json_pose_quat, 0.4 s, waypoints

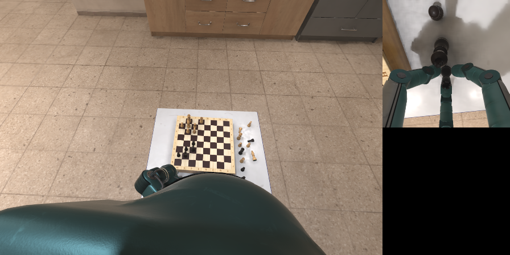R 250 188 424, 0 0 -100, -92 38 0, 20, tips 0 -18 152, 16 9 152, -16 9 152. Camera 94 23 1264, 48 17 -86, 34 -94 0
{"arm": {"position": [0.250, 0.188, 0.424], "rotation": [0.002, -0.556, 0.831, 0.000], "gripper": 0.020, "thumb": [0.000, -0.018, 0.152], "index": [0.016, 0.009, 0.152], "middle": [-0.016, 0.009, 0.152]}}

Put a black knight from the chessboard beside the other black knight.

{"arm": {"position": [0.250, 0.188, 0.435], "gripper": 0.030, "thumb": [0.000, -0.023, 0.153], "index": [0.020, 0.012, 0.152], "middle": [-0.020, 0.011, 0.152]}}
